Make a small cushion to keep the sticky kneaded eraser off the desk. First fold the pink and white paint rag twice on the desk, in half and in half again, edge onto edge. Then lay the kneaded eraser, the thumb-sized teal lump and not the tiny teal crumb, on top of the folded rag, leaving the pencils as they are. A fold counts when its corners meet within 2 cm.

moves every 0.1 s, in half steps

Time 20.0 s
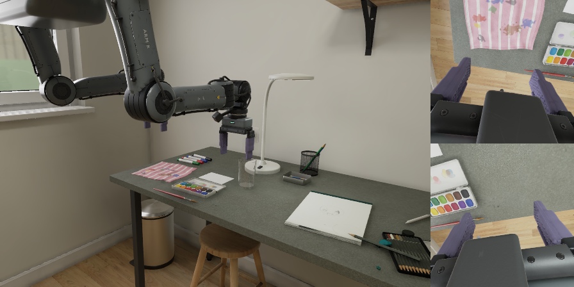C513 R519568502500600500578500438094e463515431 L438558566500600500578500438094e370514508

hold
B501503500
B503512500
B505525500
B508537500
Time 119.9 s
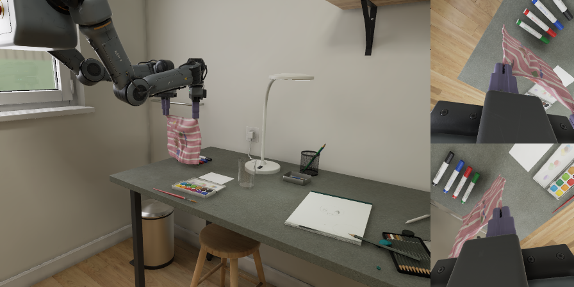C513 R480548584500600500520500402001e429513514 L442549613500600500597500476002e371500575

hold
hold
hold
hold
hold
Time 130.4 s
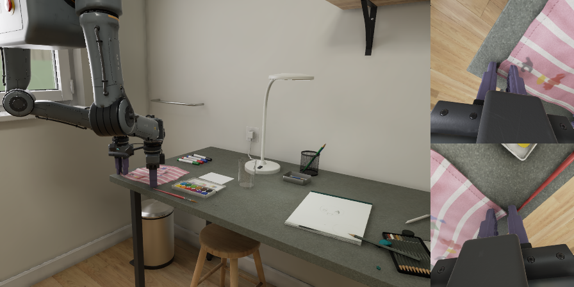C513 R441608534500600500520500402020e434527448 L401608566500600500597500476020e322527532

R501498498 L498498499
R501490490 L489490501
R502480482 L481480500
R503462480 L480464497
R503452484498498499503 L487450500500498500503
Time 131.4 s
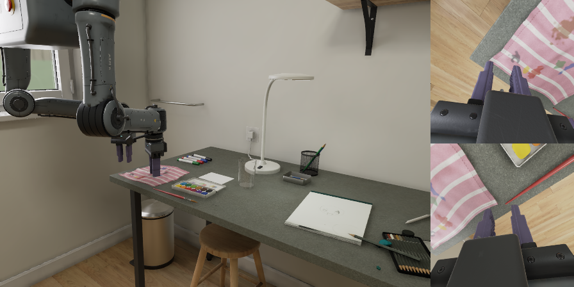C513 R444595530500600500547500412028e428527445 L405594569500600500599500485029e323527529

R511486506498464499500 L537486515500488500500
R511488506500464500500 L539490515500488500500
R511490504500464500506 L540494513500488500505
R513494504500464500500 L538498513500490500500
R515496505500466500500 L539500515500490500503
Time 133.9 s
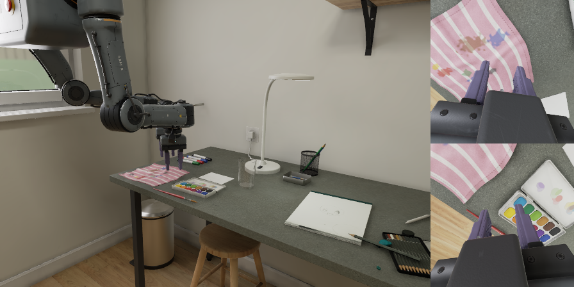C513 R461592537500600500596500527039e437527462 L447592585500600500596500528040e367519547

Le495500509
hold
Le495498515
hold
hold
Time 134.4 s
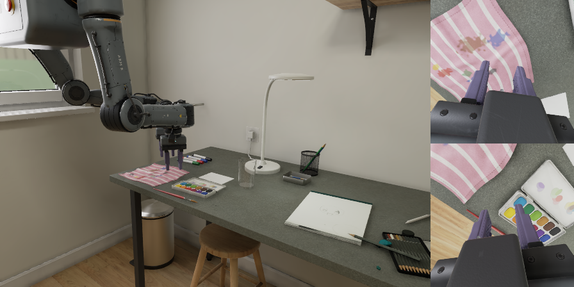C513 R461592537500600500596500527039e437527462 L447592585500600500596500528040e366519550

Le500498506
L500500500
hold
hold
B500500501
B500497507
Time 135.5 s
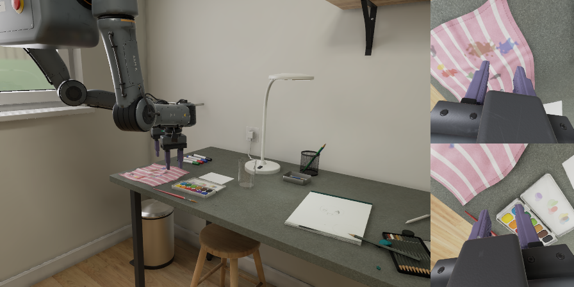C513 R461592541501600500593500537039e447527463 L442592586500600500593500538040e364519542

B497464568
B498461572
B498460575
B497460575
B497462573
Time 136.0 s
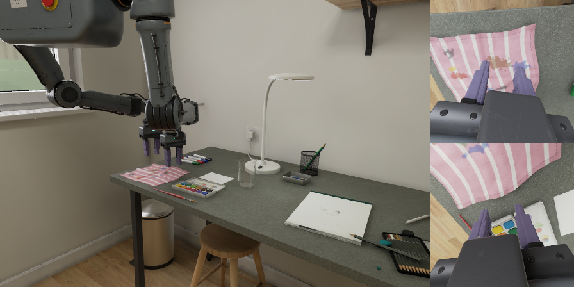C513 R459592549501600500579500561039e467527471 L429592588500600500579500561040e366519525

B497464568
B498467562
B498472553
B498477543
B498484531
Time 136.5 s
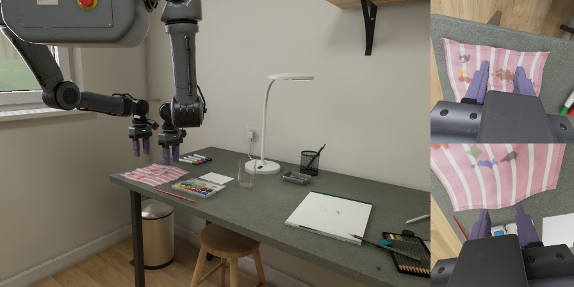C513 R456592556501600500562500579039e480527481 L417592586500600500561500579040e371519511

B499490519
hold
hold
hold
hold
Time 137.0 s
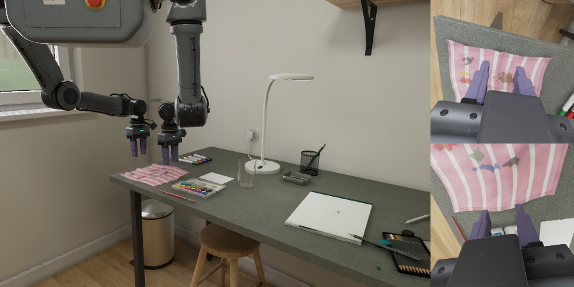C513 R455592557500600500559500581039e482527483 L415592586500600500559500581040e371519509

hold
hold
hold
R506532494 L501532496
R515562486 L504564493
R522566484500498500500 L509568491
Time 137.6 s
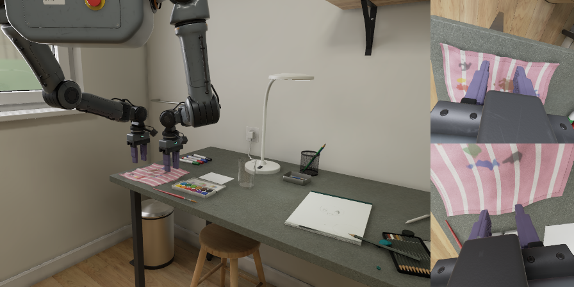C513 R457601555501600500559500581039e491526484 L416601585500600500559500581040e372518511

R515558488 L506554494
R504544493 L499542497
R501530498 L500528500
R500514500 L502514501
R502504501
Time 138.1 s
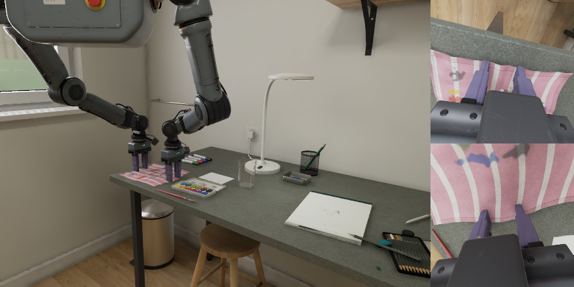C513 R458609554500600500558500581039e499524486 L416609585500600500559500581040e374515514

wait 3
R501504498 L499504497
R501506498500500500490 L499506497500498500490
R501506498500500500490 L499506497500498500490
R501506498500500500490 L499506497500500500490
hold
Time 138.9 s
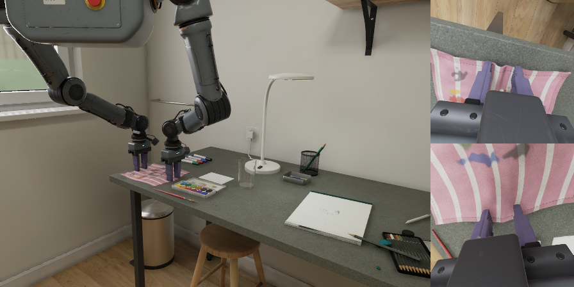C513 R458609555500600500558500581030e499524486 L416609585500600500558500581030e375515514

R501506496500500500490 L497506497500500500490
R501506496500500500490 L497504497500500500490
R501506496500500500490 L497504497500500500490
hold
R499506496498500499490 L499506497500500500490
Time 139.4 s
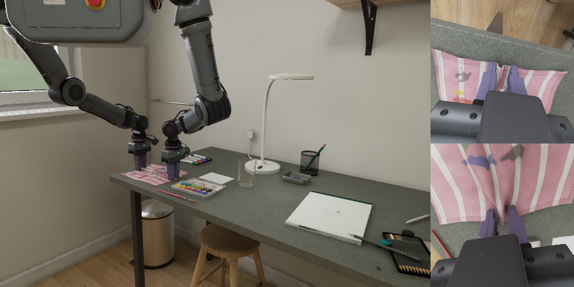C513 R458609555500600500558500581020e499524486 L416609585500600500558500581014e374515514

R499506496498500499490 L499506497500500500490
R501506496500500500490 L497506495498500499495
L497504495498500499495
hold
R500506494500500500493 L497506497
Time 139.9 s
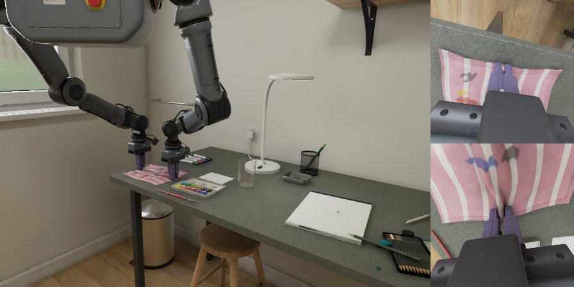C513 R458609555500600500558500581006e499524486 L416609585500600500559500581003e374515514

R500506494500500500495
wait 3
R502504494
R502504494498500499490
hold
hold
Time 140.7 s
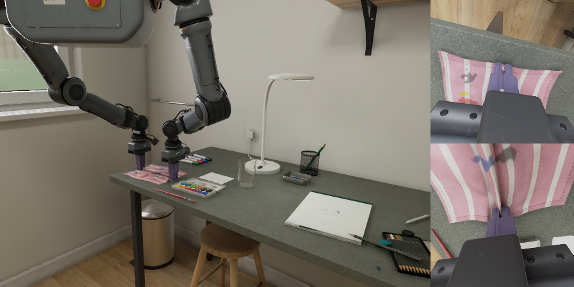C513 R458609554500600500558500581003e499524486 L416609585500600500559500581003e375515514

hold
R499506497
hold
R499504496
hold
hold
R499506496
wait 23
R505480504501500498500 L503482503502500501500
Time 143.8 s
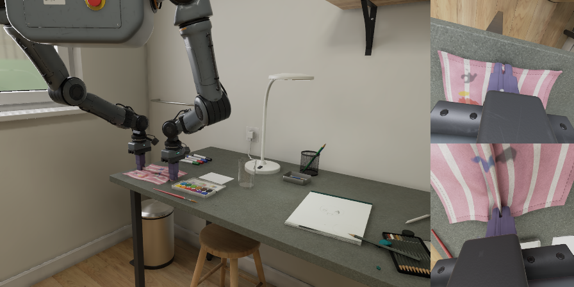C513 R458609554500600500558500581003e499524486 L416609585500600500559500581003e375515515

R512454515503500497500 L510456514503500499500
R525438532506500496500 L523438533506500496500
R533432547508500494500 L535432547508500494500
R537430552509500492500 L540430551511500493500
R537432552509500492500 L538432551511500493500
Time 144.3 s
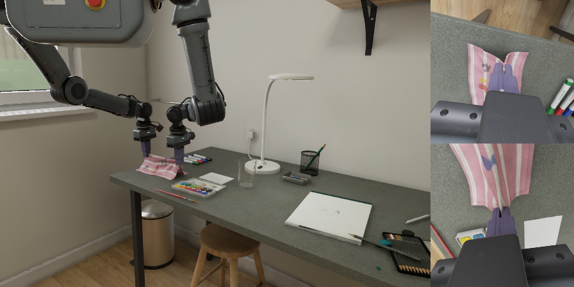C513 R465593563504600506558493581002e494525486 L423593594504600506558492581003e376514515

R534432549509500492500e458504511 L535434547508500494500
R532438542509500492500e460504501 L532438544509500492500
R508472509509500492500e497504482 L507470511508500494500
R478506470507500492500e542500468 L478506470508500494500
R463522446509500492500e572494467 L462526443508500494500
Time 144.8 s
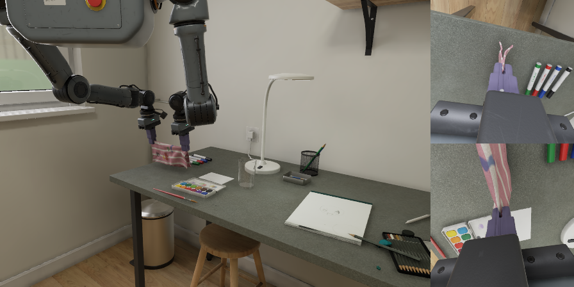C513 R469582569511598514557482580002e491526484 L427582599510598515558482580003e376515514

R458524444511500493500 L458526442509500492500
R460522449513500494500 L461522447511500491500
R459520446513500494500 L460520449511500491500
R458522442511500493500 L459522444511500491500e447526424
R459522444511500493500 L459522446511500491500
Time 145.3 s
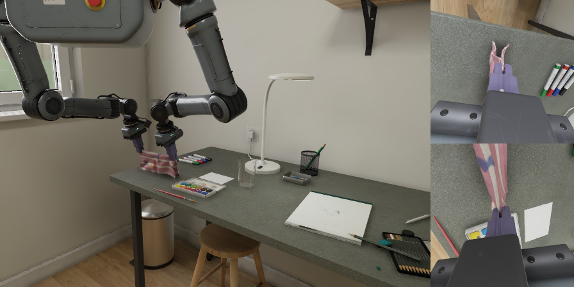C513 R459587555518596524556470578003e512520485 L417588585517596523556471578003e363526492

R460524449511500491500 L458524448511500491500
R464530450511500491500 L464530450511500491500
R468538456511498493500 L470538458511500491500
R475546462509498492500 L473546466511500493500
R479550468509500492500 L476550471511500493500
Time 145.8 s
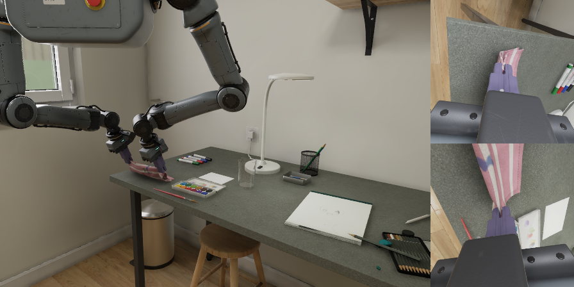C513 R449596542525591534553458574003e515514501 L407596572525591534553458574003e351528475

R478550470508500494500 L478550472509500492500
R481542475 L481542475506500496500
R487528481501500498521 L487528481503500499521
R493514489 L493514489
R496504494
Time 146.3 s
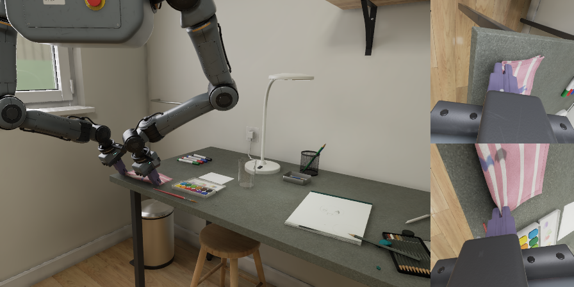C513 R445606535529588539551452571008e507515508 L402607565528588539551452571003e348527469

R497498497 L498498499
R497496497 L497496497
R496496492 L494498492e487498496
R493496489 L491496489
R488490485 L489490484
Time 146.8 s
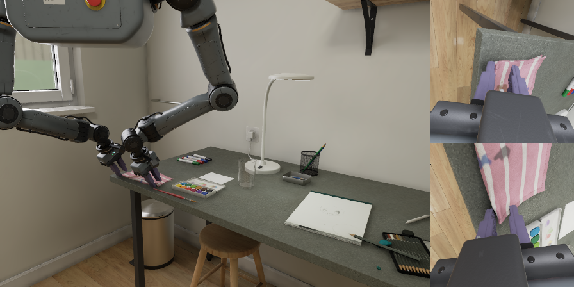C513 R443606534528588538551452571024e507515507 L401606564528588539552452571024e345527468

R487482483500496500503 L489484482500502500503
R490472486495484503500 L492480487503514505500
R494462494490472505506 L496478494505526510506
R499462504488468504500 L498476499506530513500
R501470509486466504503 L499476497506532513500
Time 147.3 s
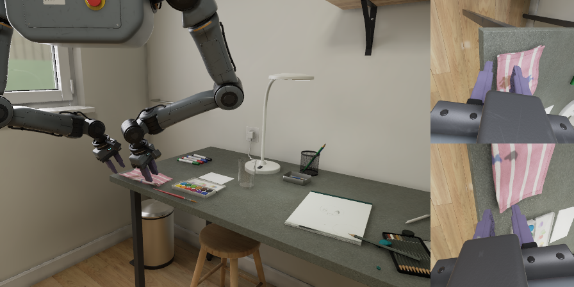C513 R441597531519591537539458582030e513514505 L399600561528588537565454560030e340526466

R504480520485466506500 L500480494504532512500
R509488530487466506500 L502482494504532512505
R514494540487466506500e523482512 L506484494504530514500
R513496544487464506505e517480518 L509488491506530515503
R511496544487464506500e514480521 L512492489506532513500
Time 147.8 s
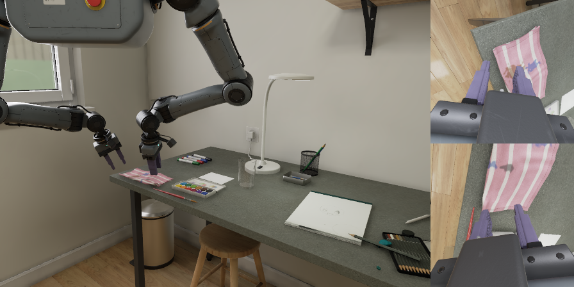C513 R443594540503596529511471595038e520510505 L400596559527590533585461536038e334525470

R512498540485466506503 L513494485504532512500
R513498542485466506500 L516496484504532512500
R513496544487466506503 L518498485504532512506
R511496544487466506500 L518500483504532512500
R511498544485466506500 L518500483506530513500
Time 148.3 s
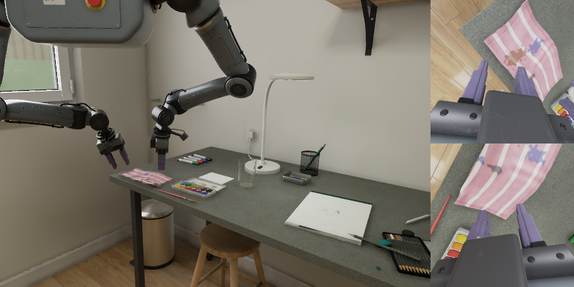C513 R447593551490598515480483596044e522504513 L405595555526592529596471506044e331524475

R505498542485466506500 L516498484506530513500
R501498542487466506500 L516498482504532514500e491494527
R497498541488466504500 L518498483504532514500
R493498540488466504500 L518498485506530513500
R485500539487466506500 L516498482504530512500
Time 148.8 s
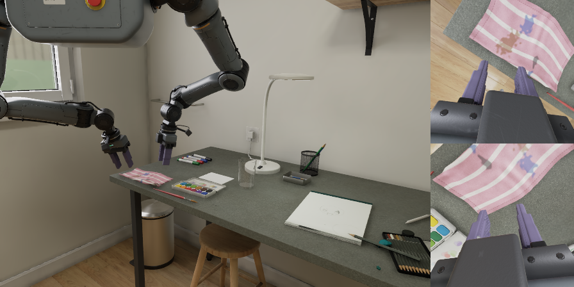C513 R447593563483599498450493586044e516499524 L410594550522594527596484476044e328522482

R479500537485466506500 L516498482504532512500
R477500539486466504500 L520498484504532512500
R477502539488466504500 L518498485506532513500
R477502537487466506500 L518498483506532513500
R480500535488468504500 L516500484504528512500
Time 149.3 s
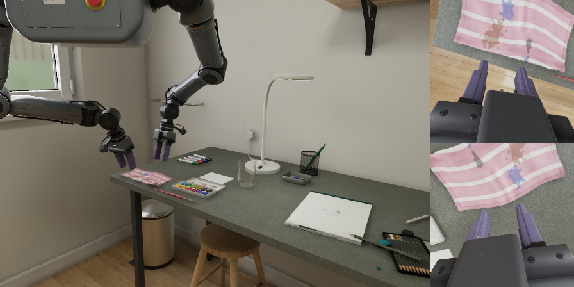C513 R440593573481596479425499566044e496494537 L414594545519595526585497448044e328522489

R486498523493480502500 L509500491502518507500
hold
R503502497500500500500
R503502499
hold
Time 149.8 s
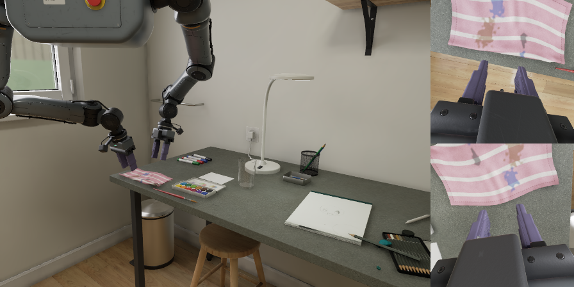C513 R439593576482595475419500559044e487492541 L416594544518595525581500441044e329521490

hold
hold
L501498503
R499500502
hold
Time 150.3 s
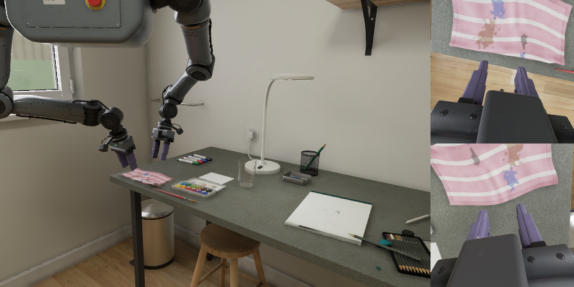C513 R439593576482595475419500559044e487492541 L416593545518595525581500441044e329521490

hold
hold
R487518483500498500500 L510520514500498500500
R473538468 L520538528
R469546460500498500500 L525546533500498500500
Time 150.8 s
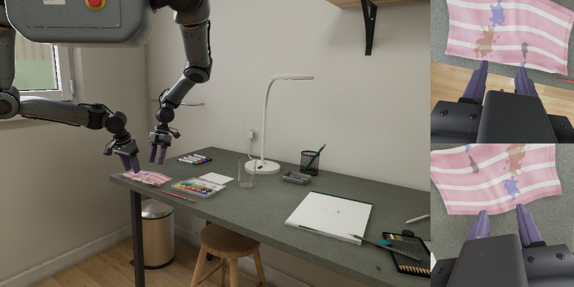C513 R436597573482595475419500558044e485494539 L418598548518595525581500442044e332522493

R470542463500498500500 L523544531500498500500
R479536474500498500500 L516536522500498500500
R488530485 L507526511
R494526494 L501522504
R498522499 L499520502
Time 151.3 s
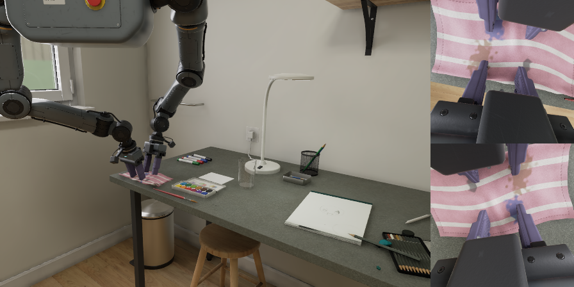C513 R431608566482595474418500557044e478498536 L421607553517595525582500443044e339522498

R500512500 L500512500
hold
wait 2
R503506499500500500490 L497506497500500500490
R503506499500500500490 L499506497500500500490
R503506499500500500490 L499506497499500502490
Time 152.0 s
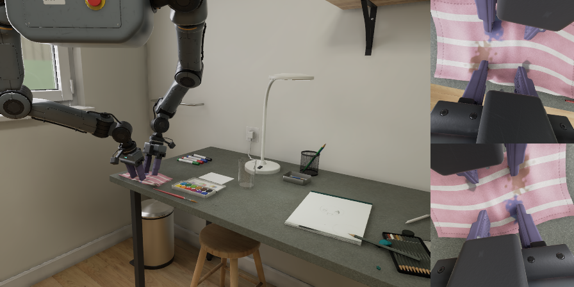C513 R431608567482595474418500557042e477498536 L422608553518595526582500443043e339522498

R503504497500500500490
R503506497501500498490
R503506497501500498490 L497506497500500500490
R503506497500500500490 L497506497500500500490
L497506497500500500490
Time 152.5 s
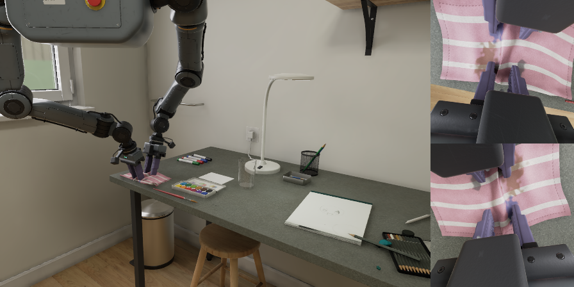C513 R431608567482595475418499557024e477498536 L422608553518595526582500443024e340522498

R501506496498500499490 L497506497500500500490
R501508496499500497490 L497506495499500502492
R502508494501500498493 L497506495499500502492
R504506495500500500493 L499508496
hold
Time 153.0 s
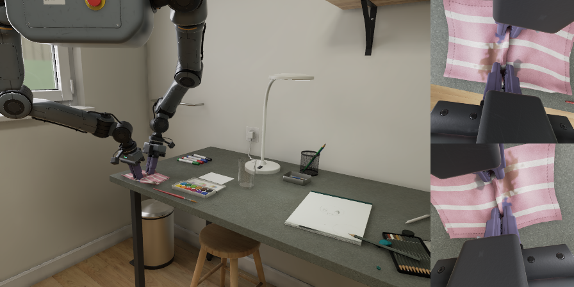C513 R430608567482595475418500557006e477498536 L422608554517595526582500443008e340522498

hold
L497506495
hold
hold
hold
L499508496
R506504496
hold
R504506495
L497506495
hold
L499508496
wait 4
R504504495 L497506495
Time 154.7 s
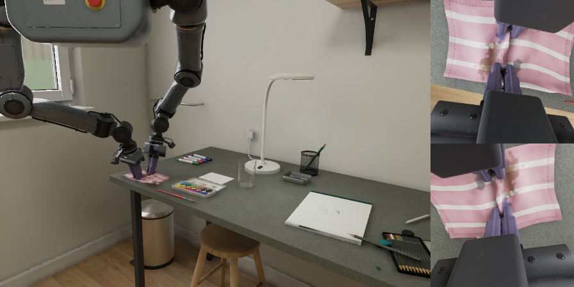C513 R430608567482595474418500557006e477498536 L422608553517595526582500443008e340522498

hold
R504506495
L499508496
hold
hold
R504504495
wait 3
L497506495
R503506497
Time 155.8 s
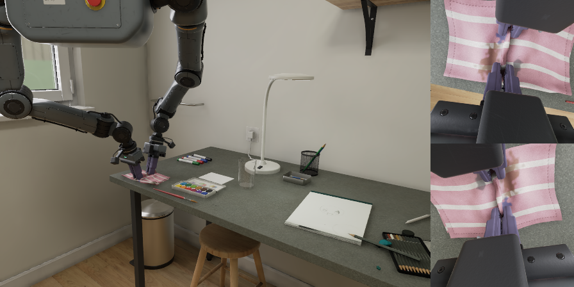C513 R430608567482595474418500557006e477498536 L422608553517595526582500443008e340522498

L499508496
hold
hold
R504504495
hold
R503504497
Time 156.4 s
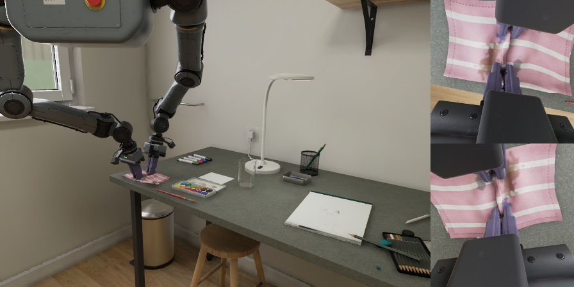C513 R430608567482595474418500557006e477498536 L422608553517595526582500443008e340523498

hold
hold
R503506497
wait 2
R496480501 L491484501
R487454508 L480456508
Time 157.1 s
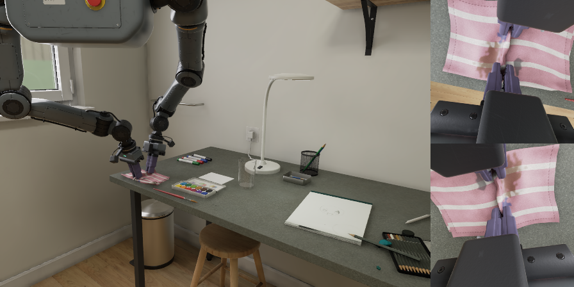C513 R430605567482595474418500557005e478498537 L420605553517595525582500443008e339523497

R469436523500500500495 L467438523
R455430535 L453432535
R446430537 L448432537
R446430535 L448432535
R451430534 L451432534e504504489
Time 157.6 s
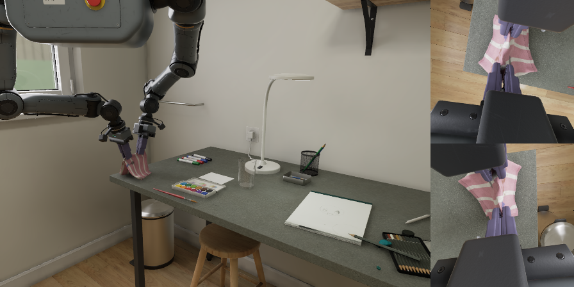C513 R417586576482595474418500557003e472489542 L408586562517595526582500443008e334522493

R455436534 L455438534
R470460522 L469462523
hold
hold
hold
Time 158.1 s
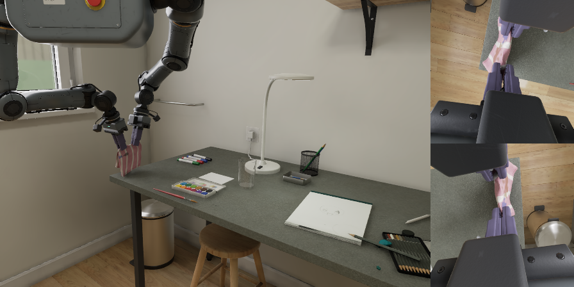C513 R412579579482595474418500557003e464483545 L403579566517595525582500443008e336523492

hold
hold
hold
hold
hold
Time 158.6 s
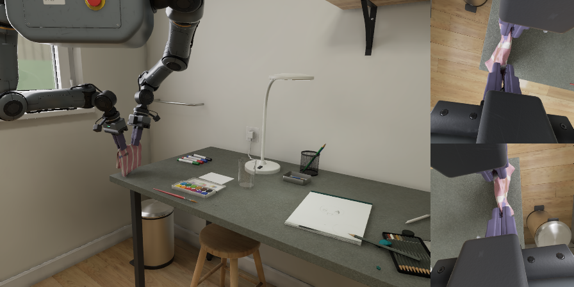C513 R412579579482595474418500557003e465483545 L403579566517595525582500443008e336523492

hold
hold
hold
hold
hold
